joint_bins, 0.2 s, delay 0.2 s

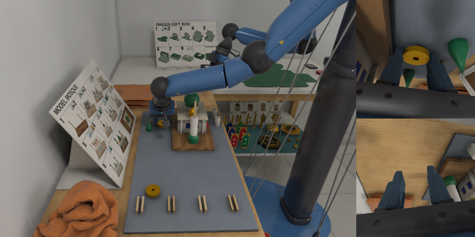R joints 9 -25 127 10 -85 -29, 348 -222 127, 32 12 -94, -34 94 0, 38. L joints -12 29 44 29 -70 -87, 573 3 29, 0 -47 -88, 100 0 0, 40. Torso joints 785. Base. Camera 556 904 574, -4 -86 -51, -100 4 2

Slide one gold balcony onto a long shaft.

128 128 128 128 128 128 103 128 121 165 125 101 143 82 128 128 128 128
